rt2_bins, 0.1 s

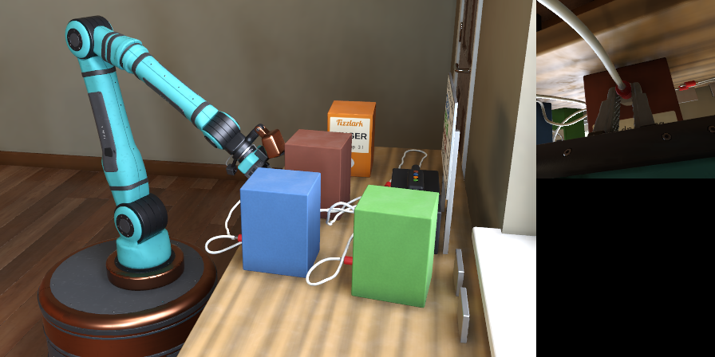R 508 -276 53, 71 -27 -65, 36 93 0, 16. Base. Camera 431 -1886 717, 3 93 -37, 100 -3 -2

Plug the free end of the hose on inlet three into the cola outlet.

0 130 127 128 128 128 128 255 128 128 128
